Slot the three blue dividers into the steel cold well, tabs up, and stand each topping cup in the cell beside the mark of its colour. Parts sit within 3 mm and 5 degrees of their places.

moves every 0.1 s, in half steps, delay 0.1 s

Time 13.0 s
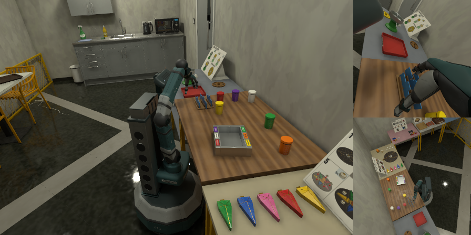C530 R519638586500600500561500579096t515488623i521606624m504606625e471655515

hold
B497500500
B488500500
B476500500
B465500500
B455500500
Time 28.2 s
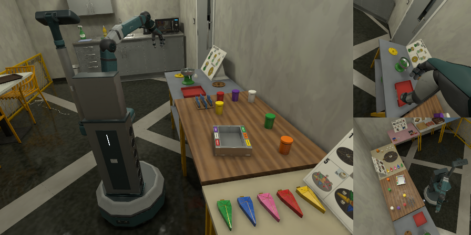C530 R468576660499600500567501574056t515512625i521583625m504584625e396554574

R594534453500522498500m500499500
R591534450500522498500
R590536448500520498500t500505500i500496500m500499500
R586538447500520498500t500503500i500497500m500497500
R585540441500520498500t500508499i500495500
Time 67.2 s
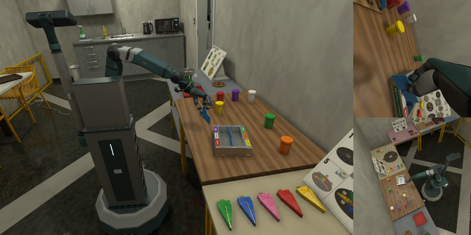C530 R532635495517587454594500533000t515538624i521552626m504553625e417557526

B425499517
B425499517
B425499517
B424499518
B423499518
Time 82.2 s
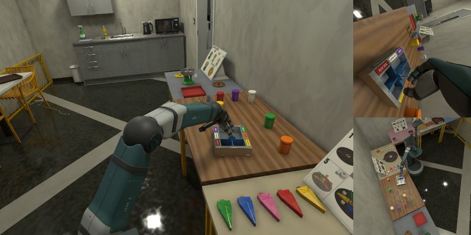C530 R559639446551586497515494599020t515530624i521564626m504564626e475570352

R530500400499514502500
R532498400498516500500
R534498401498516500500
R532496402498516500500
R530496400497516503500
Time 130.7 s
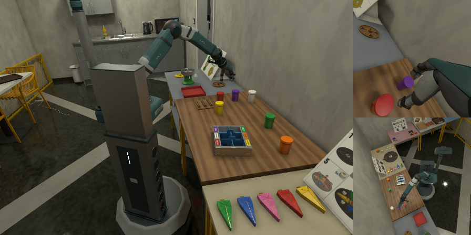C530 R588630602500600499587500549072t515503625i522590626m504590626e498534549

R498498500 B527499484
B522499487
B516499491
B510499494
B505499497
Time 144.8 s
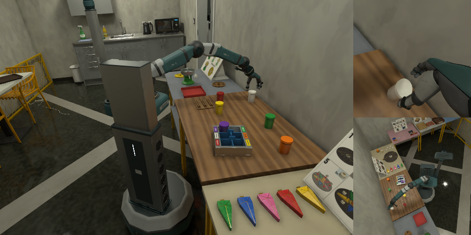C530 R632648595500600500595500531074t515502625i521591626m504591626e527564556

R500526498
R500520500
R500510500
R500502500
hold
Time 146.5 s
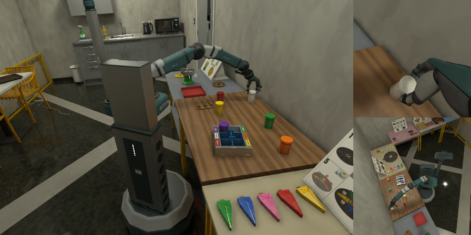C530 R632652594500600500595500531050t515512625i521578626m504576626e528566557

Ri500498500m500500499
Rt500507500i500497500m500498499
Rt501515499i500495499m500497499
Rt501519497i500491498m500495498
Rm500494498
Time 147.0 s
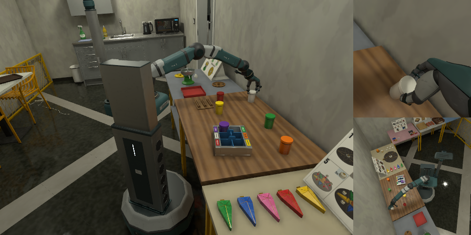C530 R632652594500600500595500531047t515514624i521576625m504575625e528566557

Rt501517497i500489498m500492498
R500488500
R500464498
R500436498
R497416497
R496406493500502500500
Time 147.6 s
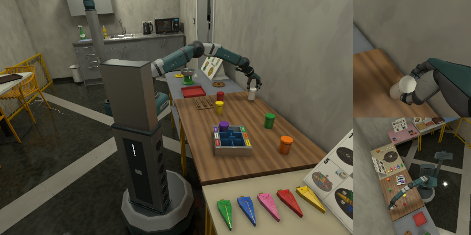C530 R632643594500600500595500531046t515514624i521576625m504574625e525560556

R493408487
R483422473500504500500
R470444452500506502500
R460464434500508502500
R453482425500510500500
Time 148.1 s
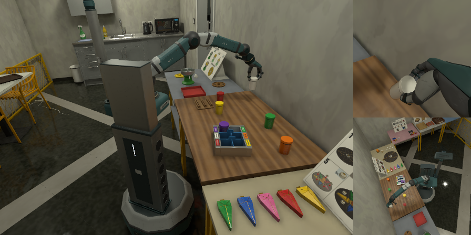C530 R627623586500600500596500527046t515514624i521576625m504574625e517545550

R452494419500510500500
R450500417500512502500
R451500415499512502500
R454498416499512502500
R454498416498512500500
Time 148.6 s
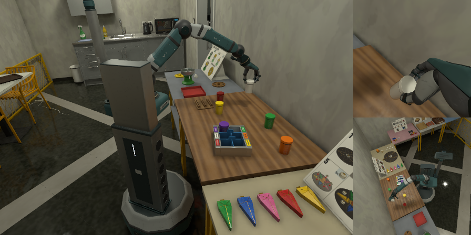C530 R614622565500600500599500517046t515514624i522576625m504574625e506531541

R452500417500512500500
R452498417500514502500
R452498417500514502500
R454498416499514502500
R451498415499514502500
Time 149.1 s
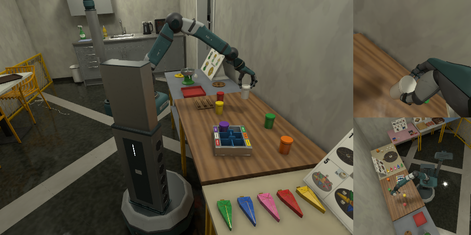C530 R600622543500600501600500504046t515514624i522576625m504574625e495523533

R451500415500516500500
R454500416500516500500
R454498418500516502500
R451498415500518502500
R449498413500518500500
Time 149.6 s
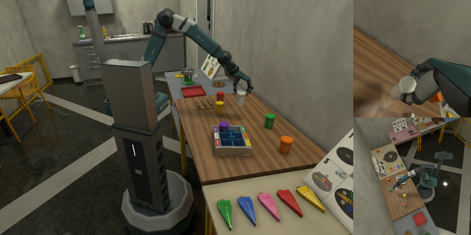C530 R588622521500600501599500489046t515514624i522576625m504574625e485518528

R449498415498518500500
R450500417499518502500
R449502415500520502500
R449500413500522500500
R451500413500522500500
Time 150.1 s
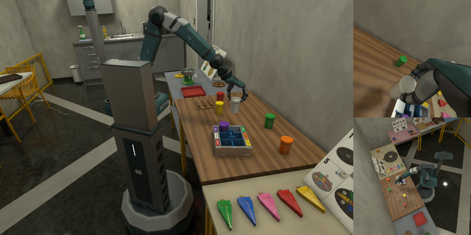C530 R574622500500600501596500471046t515514624i522576625m504574625e477515524

R451500415498520500500
R449500415499520502500
R451500413500522502500
R451502415500522500500
R461512429498518500500
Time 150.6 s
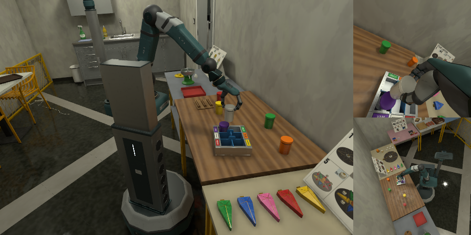C530 R560622476500600501587500450046t515514624i522576625m504574625e472515520

R473524457498510500500
R487526478
R494514491500502500500
hold
R498498499
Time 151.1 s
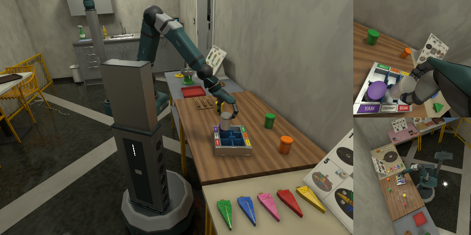C530 R556627470500600501584500446046t515514624i522576625m504574625e474515518

Rt500517498i498489498m501493499
hold
R500500498
R501510498
R503520497
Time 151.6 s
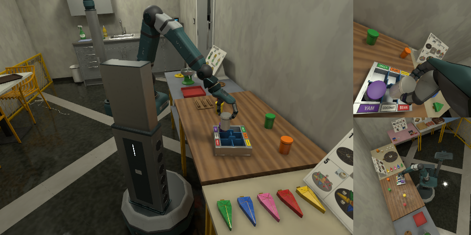C530 R556627470500600500584500446046t515514624i520575625m504574626e475516517

R503530497
R501536498500500500500
R500540498
R500540498
R500540500
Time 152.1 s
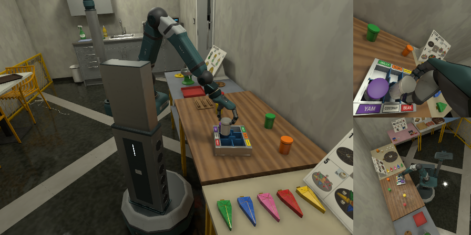C530 R557636469500600501584500446046t515514624i520575625m504574626e481519513

R498540500
R500540498
R500538498
R500530498
R500522500
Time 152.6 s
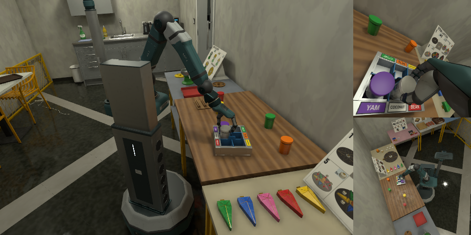C530 R557647469500600501584501446046t515514624i520575625m504574626e488523509

R500510500
hold
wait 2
R500498502
R501498504
R501500504500498500500
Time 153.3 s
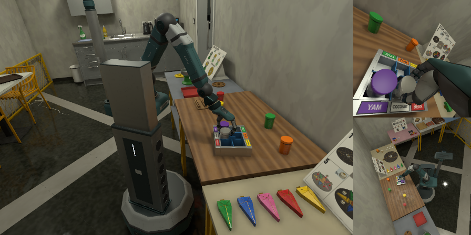C530 R557649469500600500584500446046t515514624i520575625m504574626e489523508

R501500504
R501502504
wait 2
R500504500t500513498i500492499m501495499
Rt500504500i500497500m500498500
Rt500499500i500501500m500501500
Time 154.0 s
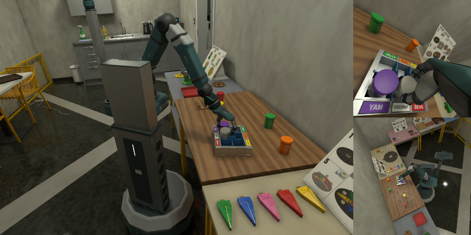C530 R557649470500600500584500446048t514512625i521576625m504574626e489523508

Rt500497500i500503500m500503500
Rt500496500i500505500m500505500
Rt500492500i500511500m500513500
Rt501496500i500508500m500511499
Rt501499500m500506499
hold
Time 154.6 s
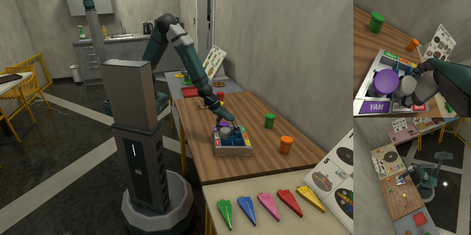C530 R557649470500600500584500446065t515507624i521586625m504586625e489524508

Rm500499500
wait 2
R500474500
R499448504t500495500i500505500m500505500
R503436528500494500500
R507440554500488500500
R511464580500482500500t500499500
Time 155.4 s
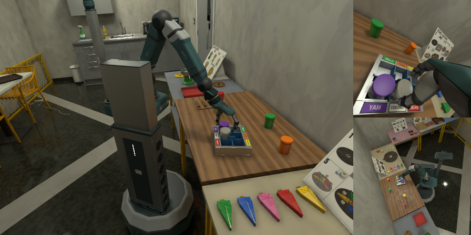C530 R557639474500600500586500449073t515503625i521591625m504591625e481518515

R514490595500478500500
R518500601500476500500
R518500603500476500500
R515500605502476501500
R513500608502474500500
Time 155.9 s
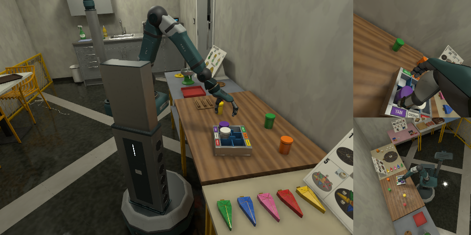C530 R560636498500600499595500468074t515502625i521591625m504591625e478516523

R513500608500474500500
R515500607502474500500
R518502609502474500500
R518502611502474500500
R516502611502474500500
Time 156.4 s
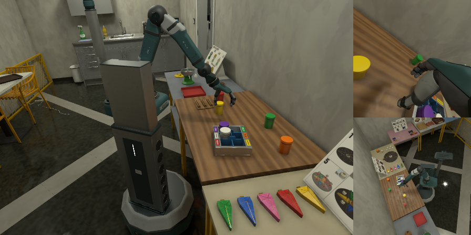C530 R565636528500600499600500494074t515502625i521591625m504591625e479516530

R515500614502474500500
R512500612502474500500
R514500610502476500500
R516500609502476500500
R518496611502476500500
